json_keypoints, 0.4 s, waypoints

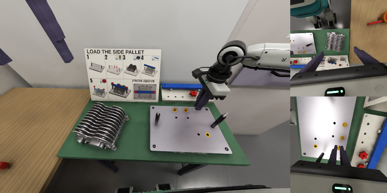R 431 -288 83, 1 0 -100, 99 -11 1, 13. L 380 224 368, 0 0 -100, 0 100 0, 128. Base. Head -4 46. Camera 150 -6 460, 70 -5 -72, -7 -100 0
{"right": {"points": [430.3, -287.6, 202.7, 414.9, -286.0, 82.6, 447.3, -289.5, 82.8]}, "left": {"points": [379.7, 224.3, 488.4, 379.4, 298.0, 368.2, 379.7, 150.0, 368.6]}, "base": [0.0, 0.0, 0.000], "head": [-0.071, 0.800]}

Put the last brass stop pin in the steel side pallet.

{"right": {"points": [344.2, -298.0, 197.3, 334.3, -297.2, 77.3, 354.2, -299.4, 77.3]}, "left": {"points": [379.5, 224.2, 488.4, 379.4, 298.0, 368.3, 379.7, 150.0, 368.5]}}
